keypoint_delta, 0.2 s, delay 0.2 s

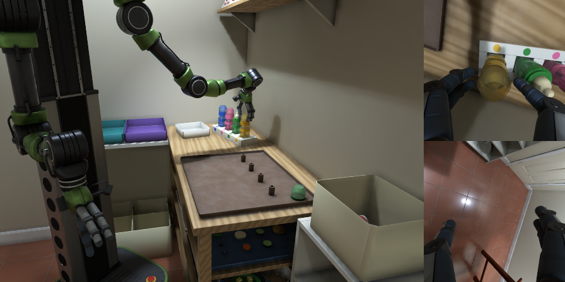R -267 442 553, 46 73 -50, 50 -68 -54, 126, tips 0 -75 146, 12 74 147, -12 74 147. L 187 396 1575, 2 100 -1, -49 2 87, 63, tips 0 41 145, 12 -39 146, -12 -39 146. Base. Camera 1350, 0 32 95, 100 0 0

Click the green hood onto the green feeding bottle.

Ri500500500m500500500 L504453483501500507497500495t500500501i500500500m500500500 B500500500
